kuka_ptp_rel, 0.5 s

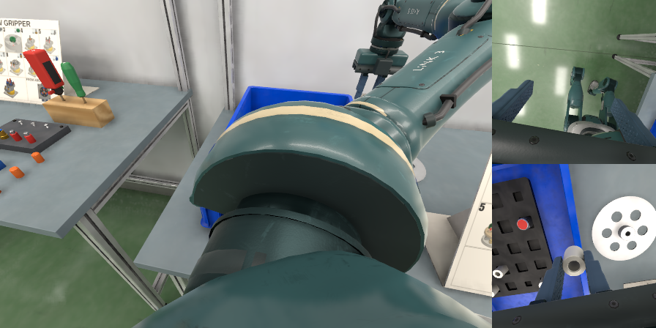R joints 61 137 -87 60 -63 85 4, -87 -752 199, 0 -1 -100, -99 -15 0, 28. L joints 158 43 -121 99 138 -103 48, 355 221 406, 0 0 -100, 0 -100 0, 110. Torso joints 319. Base. Head -72 42. Camera 57 -79 473, 23 -71 -67, -95 -31 0

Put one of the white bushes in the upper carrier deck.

R: PTP_REL {A1 -0.12, A2 0.08, A3 0.11, A4 0.26, A5 -0.02, A6 -0.04, A7 0.20}
R: GRIP(0.1)
L: PTP_REL {A1 -0.14, A2 0.01, A3 -0.06, A4 -0.13, A5 -0.09, A6 0.02, A7 -0.15}
SET_base({forward -83.2, left -18.3, turn_left -7.77})
